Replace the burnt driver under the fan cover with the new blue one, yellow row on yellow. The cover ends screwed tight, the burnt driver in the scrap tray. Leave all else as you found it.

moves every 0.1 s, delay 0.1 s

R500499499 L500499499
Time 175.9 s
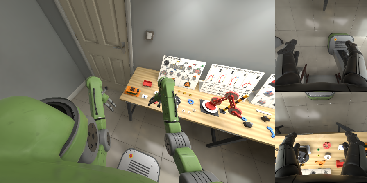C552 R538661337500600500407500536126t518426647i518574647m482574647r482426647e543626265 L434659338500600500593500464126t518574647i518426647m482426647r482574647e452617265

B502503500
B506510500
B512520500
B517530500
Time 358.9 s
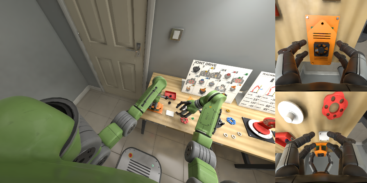C552 R576662325457589515466500406031t519476647i518524646m482523646r482477647e565627252 L530666344500600501468501405083t518550647i518451647m482452647r482549647e480615286

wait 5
L499495499
L499489500
L501480500
L503475499
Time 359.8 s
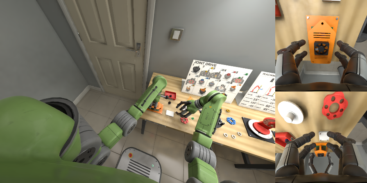C552 R576662325457589515466500406031t519476647i518524646m482523646r482477647e565627252 L530664344500600501468501405085t518550647i518450647m482450647r482550647e480614286

L502482499
L500493499
hold
hold
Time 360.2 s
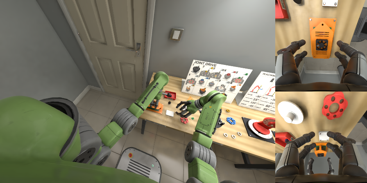C552 R576662326457589516466500406031t519476647i518524646m482523646r482477647e565627252 L531657344500600501468501405085t518550647i518450647m482450647r482550647e481610287

L507499501498502494500t500495500i500502500m500502500r500497500
L515498503496504488500t500489500i500508500m500508500r500492500
L518497504496505486500t500487500i500511500m500512500r500488500
L518498505496506486500t500492500i500512500m500512500r500488500
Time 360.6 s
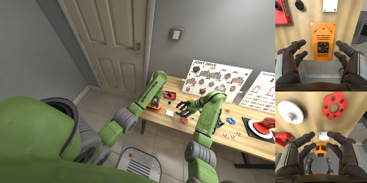C552 R576662326457589516466500406031t519476647i518524646m482523646r482477647e565627252 L534657345508600498465501406077t518545647i518452647m482452647r482547647e481611288

L517500505496506485500t500494500i500512500m500512500r500488500
L516501505496506485500t500491500i500512500m500512500r500488500
L515503505496505486500t500488500i500512500m500512500r500488500
L516504505496505486500t500498500i500502500m500502500r500498500
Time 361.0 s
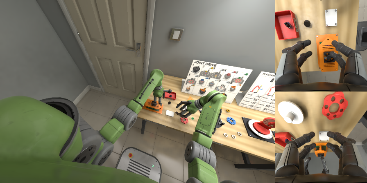C552 R576662325457589516466500406031t519476647i518524646m482523646r482477647e565627252 L543657347528595489457503410052t518534647i518467647m482467647r482533647e480612292

L516505504496506485500t500491497i500515496m500514496r500486496
L516506504496506485500t500497500i500503500m500503500r500497500
L516507505496505485500t500493499i500509498m500509498r500491498
L517508505497505485500t500484495i500522492m500522492r500478492
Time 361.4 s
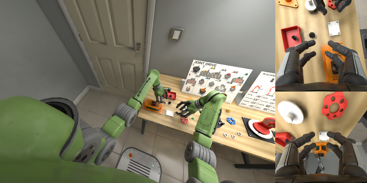C552 R576662325457589516466500406031t519476647i518524646m482523646r482477647e565627252 L551659349546587480450506413030t518524645i518478645m482479645r482521645e480613297

L518510504497505486500t500499500i500503500m500502500r500498500
L519512503496506486500t500505502i500492503m500492503r500508503
L518512503496506485500m500486505r500514505
L516510503496505486500
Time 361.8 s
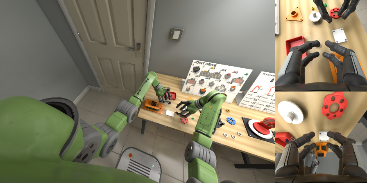C552 R576662325457589516466500406031t519476647i518524646m482523646r482477647e565627252 L559663350560574470445512417020t518520645i518484645m482484645r482516645e482614303

L510506501498502492500
L503502499500500497500
hold
hold
